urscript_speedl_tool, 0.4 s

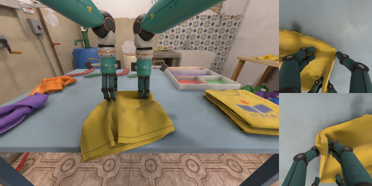R 16 207 364, 0 100 0, -1 0 -100, 4, tips 0 -13 146, 12 7 148, -12 8 148. L -109 199 364, 0 100 0, 0 0 100, 54, tips 0 36 146, 12 -35 147, -12 -35 147. Base. Head 0 29. Camera 247, 0 48 88, 100 0 0

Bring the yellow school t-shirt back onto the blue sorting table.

speedl(in_tool([0.002, -0.007, 0.006, 0.00, 0.00, 0.00]), a=5) # right
rq_move(255) # right
set_thumb([0.000, 0.000, 0.000]) # right
set_index([0.000, 0.000, 0.000]) # right
set_middle([0.000, 0.000, 0.000]) # right
speedl(in_tool([-0.002, 0.011, 0.010, 0.00, 0.00, 0.00]), a=5) # left
rq_move(144) # left
set_thumb([0.000, 0.002, 0.000]) # left
set_index([0.000, 0.000, 0.000]) # left
set_middle([0.000, 0.000, 0.000]) # left
set_base([0.000, 0.000, 0.000])
set_head([0.00, 0.00])
